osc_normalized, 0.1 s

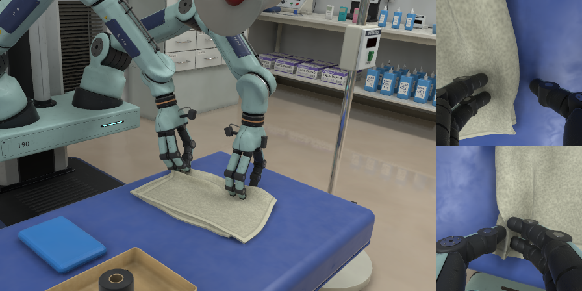R 549 116 40, 34 8 -94, 21 -98 0, 1, tips 0 -15 175, 15 6 178, -15 10 176. L 741 171 25, 4 -6 -100, -12 99 -7, 60, tips 0 42 177, 15 -41 178, -15 -40 178. Camera 1395 -732 569, -60 71 -36, 74 66 7

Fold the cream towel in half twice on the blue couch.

[0.000, 0.000, 0.000, 0.000, 0.000, 0.000, 1.00, 0.000, 0.000, 0.000, 0.000, 0.000, 0.000, 0.000, 0.000, 0.000, 0.000, 0.000, 0.000, 0.000, 0.000, 0.000, 0.21, 0.000, 0.000, 0.000, 0.000, 0.000, 0.000, 0.000, 0.000, 0.000]
